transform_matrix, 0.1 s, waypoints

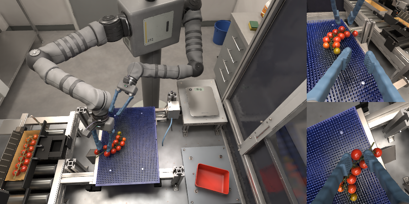R 505 -498 230, 32 -23 -92, -62 -78 -2, 26. L 356 -386 239, 53 -76 -36, -82 -57 0, 28. Camera 890 -452 1033, -51 27 -82, 47 88 0
right matrix: 0.714 -0.623 0.318 0.505 -0.580 -0.782 -0.229 -0.498 0.392 -0.021 -0.920 0.230; gripper: 0.026
left matrix: 0.204 -0.820 0.535 0.356 -0.296 -0.572 -0.765 -0.386 0.933 -0.003 -0.360 0.239; gripper: 0.028

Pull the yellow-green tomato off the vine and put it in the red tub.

right matrix: 0.754 -0.575 0.317 0.502 -0.563 -0.815 -0.139 -0.505 0.338 -0.074 -0.938 0.227; gripper: 0.034
left matrix: 0.204 -0.821 0.534 0.357 -0.297 -0.572 -0.765 -0.386 0.933 -0.002 -0.360 0.239
